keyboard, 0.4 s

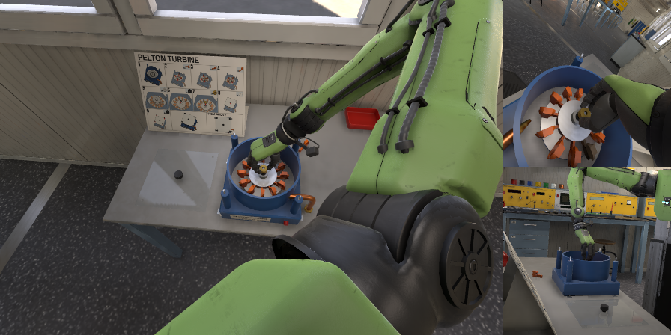R 38 570 365, 1 100 3, -99 2 -12, 17, tips 15 30 124, 24 62 125, 6 62 125, -10 43 56. Base. Head -37 57. Camera 706, 0 84 54, 100 0 0

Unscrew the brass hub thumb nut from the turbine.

> r1 i2 q15 l2 x15 thumb 0 1 0 middle 0 2 0
